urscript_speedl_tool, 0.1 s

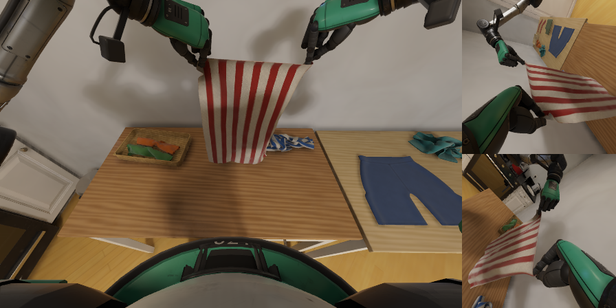R 190 156 415, -8 93 37, -96 -17 21, 0, tips 8 44 123, 18 44 123, 6 45 63, -10 43 56, -22 42 50. L -78 161 413, 1 80 60, -100 1 -1, 0, tips 14 -38 126, 17 -51 126, 7 -45 63, -10 -43 56, -22 -41 51. Base. Head 0 52. Camera 1504, 0 79 62, 100 0 0

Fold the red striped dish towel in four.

speedl(in_tool([0.023, 0.007, -0.001, -0.01, 0.52, 0.31]), a=5) # right
rq_move(255) # right
set_thumb([0.000, 0.000, 0.000]) # right
set_index([0.000, 0.000, 0.000]) # right
set_middle([0.000, 0.000, 0.000]) # right
set_ring([0.000, 0.000, 0.000]) # right
set_little([0.000, 0.000, 0.000]) # right
speedl(in_tool([0.012, 0.013, -0.013, 0.01, 0.10, -0.02]), a=5) # left
rq_move(254) # left
set_thumb([0.000, 0.000, 0.000]) # left
set_index([0.000, 0.000, 0.000]) # left
set_middle([0.000, 0.000, 0.000]) # left
set_ring([0.000, 0.000, 0.000]) # left
set_little([0.000, 0.000, 0.000]) # left
set_base([0.000, 0.000, 0.00])
set_head([0.00, 0.00])
